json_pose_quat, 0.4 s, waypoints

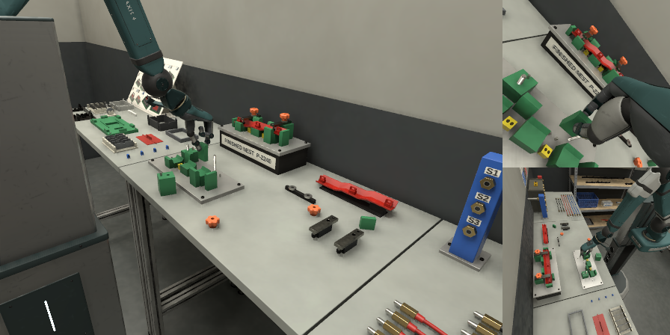R 24 -481 98, -7 -6 -100, -1 -100 6, 2, tips 16 34 124, 16 57 125, 7 45 62. Base. Camera -753 6 445, 68 -60 -42, -65 -76 3
{"arm": {"position": [0.024, -0.481, 0.098], "rotation": [0.032, 0.999, -0.005, -0.037], "gripper": 0.002, "thumb": [0.016, 0.034, 0.124], "index": [0.016, 0.057, 0.125], "middle": [0.007, 0.045, 0.062]}, "base": [0.000, 0.000, 0.000]}

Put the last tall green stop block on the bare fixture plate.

{"arm": {"position": [0.024, -0.480, 0.071], "rotation": [0.033, 0.999, -0.004, -0.036], "gripper": 0.000, "thumb": [0.017, 0.048, 0.119], "index": [0.018, 0.044, 0.120]}}
